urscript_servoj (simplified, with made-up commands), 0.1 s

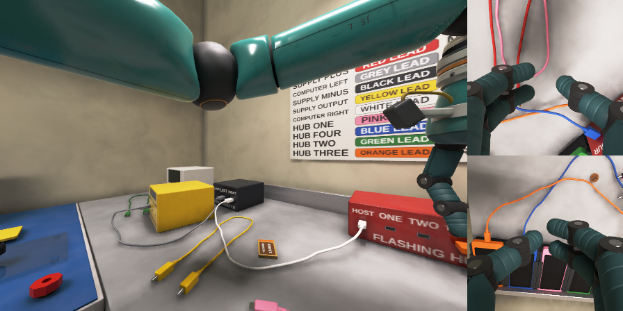R joints 97 121 -53 119 119 -100 -51, 339 -420 233, 0 0 -100, 18 98 0, 4, tips 0 -11 146, 12 10 147, -12 10 147. L joints 117 17 -67 84 -89 98 103, 413 -136 112, 0 0 -100, 98 18 0, 19, tips 0 19 145, 12 -17 146, -12 -17 146. Torso joints 405. Base. Head 22 0. Camera 182 33 185, 93 37 0, 37 -93 0
right: servoj([1.6943, 2.1126, -0.9211, 2.0768, 2.0711, -1.7379, -0.8918])
right: rq_move(247)
right: set_thumb([0.000, -0.011, 0.146])
right: set_index([0.012, 0.010, 0.147])
right: set_middle([-0.012, 0.010, 0.147])
left: servoj([2.0432, 0.2910, -1.1672, 1.4626, -1.5515, 1.7062, 1.7911])
left: rq_move(217)
left: set_thumb([0.000, 0.019, 0.145])
left: set_index([0.012, -0.017, 0.146])
left: set_middle([-0.012, -0.017, 0.146])
set_torso([0.405])
set_base([0.000, 0.000, 0.0000])
set_head([0.3833, 0.0001])

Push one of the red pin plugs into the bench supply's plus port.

right: servoj([1.6943, 2.1133, -0.9218, 2.0765, 2.0717, -1.7367, -0.8928])
right: rq_move(246)
right: set_index([0.012, 0.010, 0.146])
left: servoj([2.0623, 0.1775, -1.1890, 1.3704, -1.5712, 1.6794, 1.7499])
left: rq_move(215)
left: set_index([0.012, -0.018, 0.146])
set_base([0.000, 0.000, -0.0001])
set_head([0.3806, 0.0001])
